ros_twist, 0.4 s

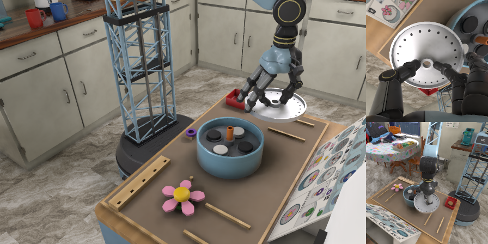R 803 -181 169, 0 0 -100, -58 -81 0, 30, tips 0 -28 176, 30 100 174, 0 25 178, -30 104 173. Camera 1179 -950 666, -59 57 -58, 71 70 -4

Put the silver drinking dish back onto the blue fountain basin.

twist: {linear: {x: -0.028, y: -0.092, z: 0.010}, angular: {x: 0.00, y: 0.00, z: 0.00}}
gripper: {position: 0.015}
thumb: {thumb_x: 0.000, thumb_y: 0.000, thumb_z: 0.000}
index: {index_x: 0.000, index_y: 0.000, index_z: 0.000}
middle: {middle_x: 0.000, middle_y: 0.000, middle_z: 0.000}
ring: {ring_x: 0.000, ring_y: 0.000, ring_z: 0.000}
